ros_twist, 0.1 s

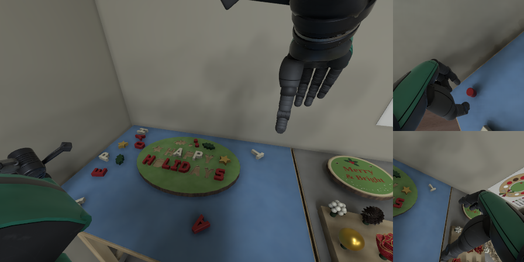R 425 67 381, 0 0 -100, 100 0 0, 96, tips 15 -12 123, 21 106 124, 4 106 125, -13 107 122, -28 104 102. L 131 701 43, 1 0 -100, 15 -99 0, 25, tips 15 -19 124, 15 -75 126, 6 -44 74, -10 -40 66, -21 -39 60. Base. Head 33 29. Camera 112 50 522, 69 48 -55, 55 -84 -4

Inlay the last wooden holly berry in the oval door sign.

right_twist: {linear: {x: 0.000, y: 0.000, z: 0.000}, angular: {x: 0.00, y: 0.00, z: 0.00}}
right_gripper: {position: 0.096}
right_thumb: {thumb_x: 0.000, thumb_y: 0.000, thumb_z: 0.000}
right_index: {index_x: 0.000, index_y: 0.000, index_z: 0.000}
right_middle: {middle_x: 0.000, middle_y: 0.000, middle_z: 0.000}
right_ring: {ring_x: 0.000, ring_y: 0.000, ring_z: 0.000}
right_little: {little_x: 0.000, little_y: 0.000, little_z: 0.000}
left_twist: {linear: {x: 0.014, y: 0.006, z: -0.044}, angular: {x: 0.00, y: 0.00, z: 0.00}}
left_gripper: {position: 0.015}
left_thumb: {thumb_x: 0.010, thumb_y: -0.057, thumb_z: -0.010}
left_index: {index_x: 0.010, index_y: 0.059, index_z: -0.012}
left_middle: {middle_x: 0.000, middle_y: 0.003, middle_z: -0.013}
left_ring: {ring_x: 0.001, ring_y: 0.002, ring_z: -0.018}
left_little: {little_x: -0.005, little_y: -0.005, little_z: -0.017}
cmd_vel: {linear: {x: 0.000, y: 0.000}, angular: {z: 0.00}}
head: {pan: 0.00, tilt: 0.00}
